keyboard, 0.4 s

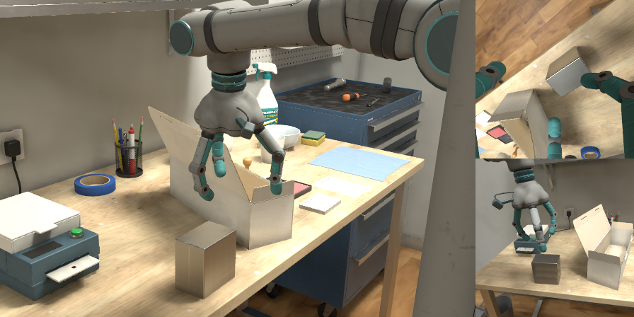R -3 370 986, 3 99 12, -98 0 21, 110, tips 0 -87 179, 46 27 179, -46 27 179. Camera 598, 1 31 95, 100 -4 0

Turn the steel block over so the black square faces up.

> a61 f51 w16 i5 e17 l2
